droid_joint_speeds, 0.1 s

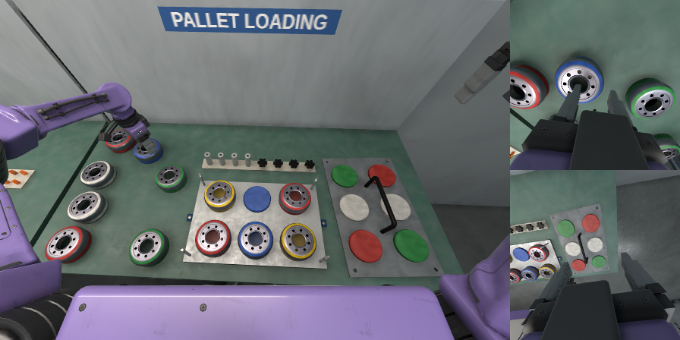R joints 152 0 -44 77 50 -100 -13, 475 -490 384, 0 0 -100, 0 -100 0, 94. L joints 110 45 41 68 -40 -77 -8, 594 403 76, 0 0 -100, -64 -77 0, 52. Torso joints 805. Base. Head 0 57. Camera 120 0 647, 54 0 -84, 0 -100 0

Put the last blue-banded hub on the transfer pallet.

[0.00, 0.00, 0.00, 0.00, 0.00, 0.00, 0.00, 0.00, -0.08, -0.02, 0.00, -0.03, -0.03, 0.08, -0.03, 0.45, 0.000, 0.000, 0.000, 0.00, 0.00, 0.00]
